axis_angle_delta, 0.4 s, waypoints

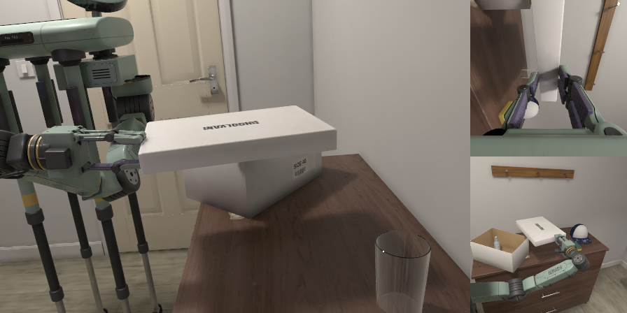R 406 -636 1065, 100 1 -7, 7 0 100, 35. Camera 618 -1272 1255, -5 95 -32, 100 3 -9

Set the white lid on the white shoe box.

position: 2.9 12.6 2.7; rotation: -0.05 -0.01 1.00 29.3; gripper: 0.0
